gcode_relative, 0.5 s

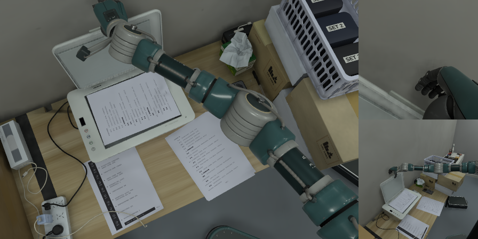R 781 -540 1195, 30 -28 -91, 65 -63 41, 59, tips 15 10 125, 21 84 125, 4 84 125, -13 85 122, -28 87 109. Camera 403 -109 1913, 10 -31 -94, -93 -36 2

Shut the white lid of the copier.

G91 G1 X-40.7 Y35.9 Z-41.8 A-2.8 B-2.7 C0.0 S44.0
M100 (thumb) 0.0 8.5 0.0
M100 (index) 0.0 -8.7 0.1
M100 (middle) 0.0 -8.4 0.2
M100 (ring) 0.0 -7.2 0.0
M100 (little) 0.0 -6.6 0.1
